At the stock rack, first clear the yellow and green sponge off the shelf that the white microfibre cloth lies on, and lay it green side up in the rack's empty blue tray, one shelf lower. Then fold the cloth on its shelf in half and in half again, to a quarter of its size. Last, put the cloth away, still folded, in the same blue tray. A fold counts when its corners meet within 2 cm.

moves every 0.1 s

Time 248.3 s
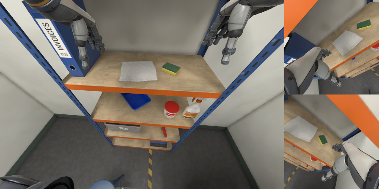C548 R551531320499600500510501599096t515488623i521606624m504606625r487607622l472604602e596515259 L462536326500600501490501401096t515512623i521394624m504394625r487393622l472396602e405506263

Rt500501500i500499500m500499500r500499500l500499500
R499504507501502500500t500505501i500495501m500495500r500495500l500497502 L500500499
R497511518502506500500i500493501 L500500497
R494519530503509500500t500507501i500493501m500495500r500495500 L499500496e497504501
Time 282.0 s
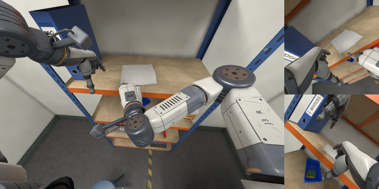C548 R482583321486582556479443579072t515488623i515606624m506543575r490540566l479539560e556545299 L457558324510599507492508401072t515512623i515394624m506456575r490460567l478461560e395547277

L504500499501501501500
L501500499500501501500
L500500500
hold
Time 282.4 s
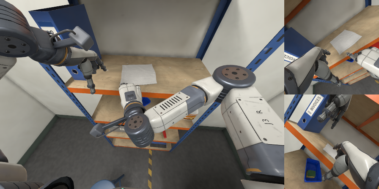C548 R482583321486582555479443579072t515488623i515606624m506543575r490540566l479539560e556545299 L458558324509599508490508401072t515512623i515394624m506456575r490460567l478461560e395547278

hold
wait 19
R504499509498500501500t500506502i500494502 L502503507t500497501i500503501
R510499518495500501500t500518502i500483502e520490495 L504506515500499499500t500488501i500511501
R516498528492500501500t500516501e527482491 L506509523499498498500i500511501
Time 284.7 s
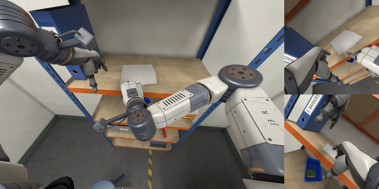C548 R483583323486583554480444581067t515491624i515602625m506543575r490540566l479539560e560544298 L459559326510599507490508401069t515511624i515397624m506456575r490460567l478461560e396547280

R518498534490500502500t500511500i500489500 L506511529499498498500t500488500i500513500
R520497537489500502500t500509499i500491499 L507513532499498498500t500489500i500513500
R520497537489500503500t500512500i500490500 L507513533499498498500t500487500i500513500
R521497537490501503500t500506500i500494500 L508513533499498498500t500487500i500511500
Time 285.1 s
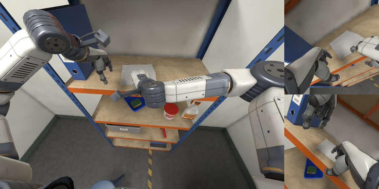C548 R492582339483591539481458589037t515511624i515582625m506543575r490540566l479539560e573540293 L462564340513599505494506400040t515492624i515417625m506456575r490460567l478461560e401550285

R521497537490501503500t501509500i501493500m500500499r500500499l500500499 L508513533500498497500t500492500i500507500m500500499r500500499l500499499
R521496538489501503500t500502500i500496500l500500499 L507513534500498497500t500498500l500500499
R520497538489501503500t500502500l499500500e507503497 L507513534500498498500t500498500
R520498537490501504500t500507499i500491499l500500499e501503500 L508513533500498498500t500493499i500509499
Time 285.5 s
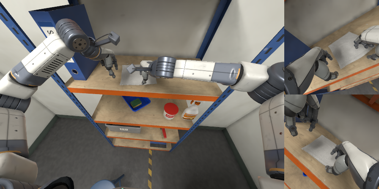C548 R501581355479595524484472595028t515517624i515576626m506543574r490540566l479539559e577539291 L465570355516599504497505400030t515485624i516424625m506456574r490460566l478461559e407553292

R521498537489502504500t500501500i499500500m500500501l500500501e496500502 L508513534500498498500t501482497i502519496m500500497r500500497l501499498
R521497538489502504500t500499500i500502500 L507513534499498498500t500501500i500498500m500500501r500499500l501500500
R520497537490501504500 L507512533499497497500t500506501r500500501
R519498535491502504500 L506512530m500500502
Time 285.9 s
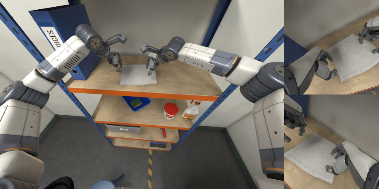C548 R510580370473596509488487598027t515518624i515576625m506543575r490540566l478539560e574540293 L468576369519598503500503400023t515479624i516427625m506456574r490460565l479461559e415555298

R517498532492502503500 L506511527500498498500l500500501e515501509
R513499524493502503500 L505508521e512498507
R510499516495501502500 L503504514501499499500
R506500509 L502502507
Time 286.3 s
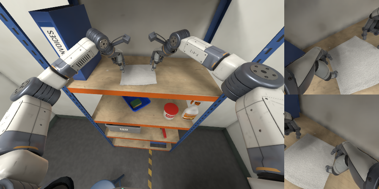C548 R516580381469595499491497600027t515517624i515576625m506543575r490540566l478539560e565542296 L470580378521598503502502400028t515483624i516424625m506456574r490460566l479461560e421555301

hold
hold
hold
R501509501 L496509502
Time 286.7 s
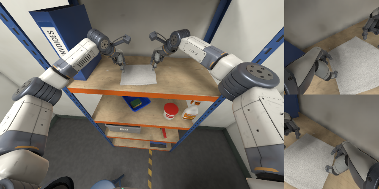C548 R517580381469595500491497600027t515517624i515576625m506543575r490540566l478539560e564542297 L471581379521598503502503400028t515483624i516424625m506456574r490460566l479461560e421555302

R501519502 L494518504
R501522502 L494521504
R500520502 L496518503500499500500
R500517501 L498516501
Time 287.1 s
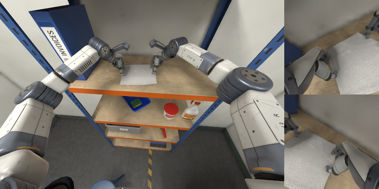C548 R517589382469595500491497600027t515517624i515576625m506543575r490540566l478539560e564546297 L468588380521598503503503400028t515483624i516424625m506456574r490460566l479461560e420559301

R500514500 L500514500
R500508499 L500509500
hold
hold
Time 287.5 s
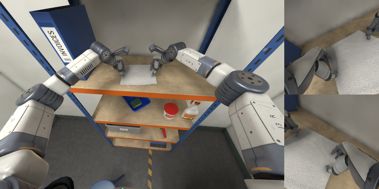C548 R517592382469595500491497600027t515518624i515576625m506543575r490540566l478539560e564548297 L468591380521598504503503400028t516483624i516424625m506456574r490460566l479461560e420561301

Lt499500500
R500502501
R500503501
R500505501
hold
R499505501t499498500 L500504501
Lt498501500
hold
Rt499504501i500495500 Lt499495500i499504500
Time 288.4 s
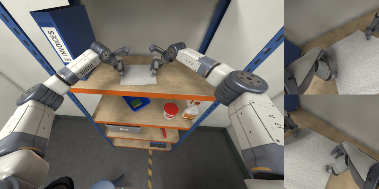C548 R517592382469595500491497600027t516518624i515576625m506543575r490540566l478539560e564548298 L468591381521598504503503400028t515483624i516424625m506456574r490460566l479461560e420561301

hold
Ri500495500 Li500504500
Rt500506500i500495500 L500504501t500496500i500504500
Ri500495500 Lt500496500i500504500
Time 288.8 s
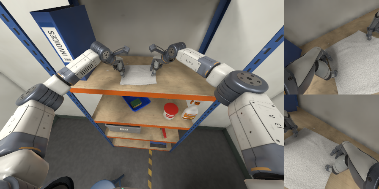C548 R517592382469595500491497600022t516520625i515571626m506543575r490540566l478539560e564548298 L468591380521598504503503400022t515479624i515428625m506456574r490460566l479461560e420561301

Rt499507499i499495500 Li500504500
Ri500495500 Lt500496500i500504500
Rt499506500i500494500 Lt499496500i500504500
Ri501494500 Lt499496500i500505500
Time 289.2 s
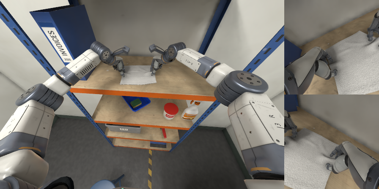C548 R517592382469595500491497600013t516526624i515565626m506543575r490540566l478539560e564548298 L468591380521598504503503400017t516476624i515432625m506456574r490460566l479461560e420561301

Rt498504500i500494500 Lt499501500i500505500
Rt498505500i500494500 Li500505500
Rt498506500i500494500 Li500505500
Ri501493500 Lt499501500i500505500
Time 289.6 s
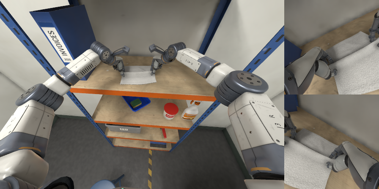C548 R517592382469595500491497600005t517530625i516558626m506543575r490540566l478539560e564548298 L468591380521598504503503400014t516476624i515438626m506456574r490460566l479461560e420561301

Rt498506499i501493499 Li500506500
Rt498507499i501492498 Li500506500
Ri501493498 Li501506500
Rt498501500i501495499 Li501506499
